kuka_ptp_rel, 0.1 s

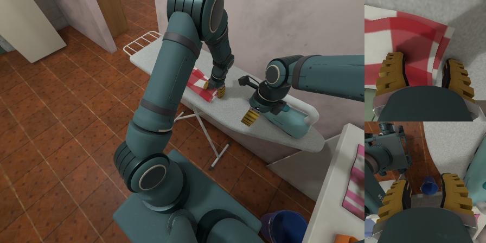R joints -26 30 9 114 -27 52 -36, 430 30 1047, 0 0 -100, 100 0 0, 51. L joints -6 44 -20 101 -13 35 4, 559 250 891, 0 2 -100, 1 -100 -2, 62. Torso joints 115. Camera 58 42 1494, 37 31 -88, 65 -76 0

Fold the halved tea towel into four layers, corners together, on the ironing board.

R: GRIP(50.1)
L: GRIP(50.3)
